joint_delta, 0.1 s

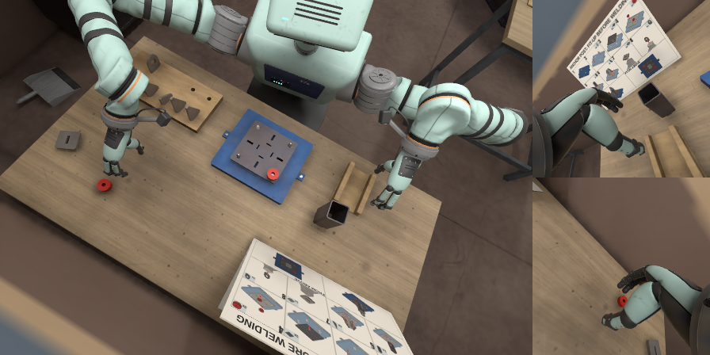R joints 144 92 -106 113 -121 85 -141, 583 -292 112, 0 0 -100, 98 -20 -1, 50, tips 12 8 104, 18 71 105, 4 71 105. L joints 119 103 -52 131 137 -117 104, 449 275 182, 0 0 -100, -99 -13 0, 68, tips 13 1 104, 17 -79 105, 3 -80 105. Torso joints 80. Base. Camera 696 20 690, -32 1 -95, -33 94 12

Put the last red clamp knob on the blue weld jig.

R512519465455513476464499t500500500i500500500m500500500 L500500500500500499501499t500500500i500500500m500499500 B500500500
